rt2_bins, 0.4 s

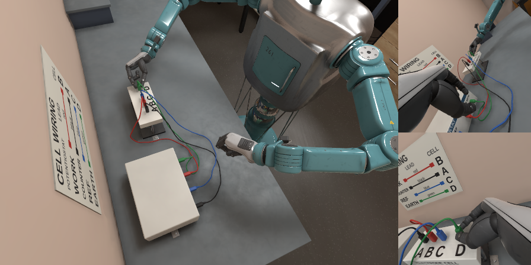R 643 -248 1014, 34 84 -42, 92 -39 -3, 2, tips 15 35 123, 16 58 126, 7 45 62. L 547 185 1046, 15 -31 -94, -42 84 -34, 13, tips 15 -27 125, 15 -66 125, 7 -44 74. Base. Camera 832 374 1711, -33 -38 -87, -81 58 6

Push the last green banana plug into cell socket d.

0 128 128 128 128 128 128 223 128 122 128 127 135 128 128 128 130 128 128 128 128 128 128 221 128 128 128 128 128 128 128 128 128 128 128 128
